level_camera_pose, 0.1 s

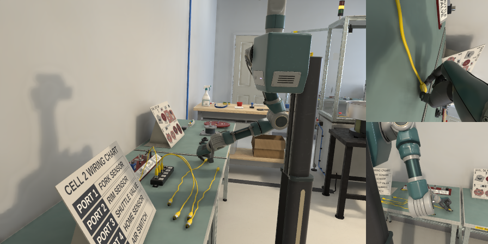R 147 521 1629, 28 71 65, -92 1 40, 6, tips 15 32 125, 15 63 127, 7 43 74, -10 40 66, -22 39 59. Base. Camera 535, 1 18 98, 100 -3 0
R537630657528571565408501540006t500500500i500500500m500500500r500500500l500500500 B500500500

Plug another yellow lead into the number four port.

R537630657528571565408501540001t500505500i501493500r500501499l501500500
